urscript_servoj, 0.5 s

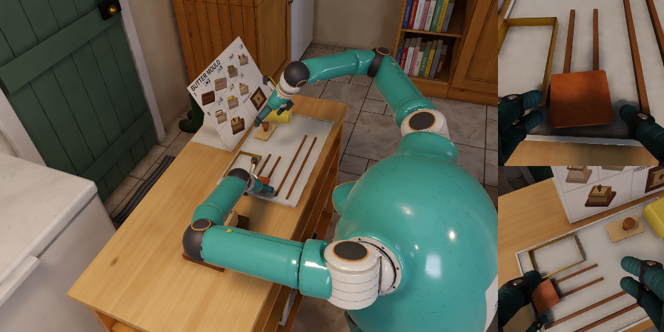R joints 86 72 -53 116 -110 91 -18, 531 -241 1055, 50 -9 -86, -17 -98 0, 81, tips 0 -50 146, 12 48 146, -12 48 147. L joints 91 35 -88 90 81 -31 85, 505 -111 856, 19 -63 -76, -98 -18 -10, 78, tips 0 48 146, 12 -47 147, -12 -47 147. Torso joints 464. Base. Camera -61 648 1855, 44 -57 -69, -83 -56 -7
servoj([1.5018, 1.2493, -0.9211, 2.0282, -1.9176, 1.5963, -0.3099]) # right
rq_move(91) # right
set_thumb([0.000, -0.050, 0.146]) # right
set_index([0.012, 0.048, 0.146]) # right
set_middle([-0.012, 0.048, 0.147]) # right
servoj([1.5925, 0.6046, -1.5430, 1.5622, 1.4130, -0.5424, 1.4856]) # left
rq_move(97) # left
set_thumb([0.000, 0.048, 0.146]) # left
set_index([0.012, -0.047, 0.147]) # left
set_middle([-0.012, -0.047, 0.147]) # left
set_torso([0.464])
set_base([0.000, 0.000, 0.0000])

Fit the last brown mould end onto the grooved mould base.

rq_move(90) # right
servoj([1.5788, 0.5974, -1.5476, 1.5529, 1.3992, -0.5337, 1.4854]) # left
rq_move(143) # left
set_thumb([0.000, 0.032, 0.145]) # left
set_index([0.012, -0.035, 0.146]) # left
set_middle([-0.012, -0.035, 0.146]) # left
set_base([0.000, 0.000, 0.0001])
